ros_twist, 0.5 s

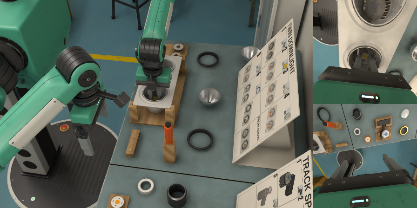R 432 -407 1118, 0 0 -100, 0 -100 0, 110. L 491 -43 863, 0 0 -100, 100 0 0, 18. Base. Camera 738 -957 1868, -18 65 -74, 98 19 -6

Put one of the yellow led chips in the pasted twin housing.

right_twist: {linear: {x: 0.000, y: 0.000, z: 0.000}, angular: {x: 0.00, y: 0.00, z: 0.00}}
right_gripper: {position: 0.110}
left_twist: {linear: {x: -0.001, y: 0.001, z: -0.039}, angular: {x: 0.00, y: 0.00, z: 0.00}}
left_gripper: {position: 0.016}
cmd_vel: {linear: {x: 0.000, y: 0.000}, angular: {z: 0.000}}
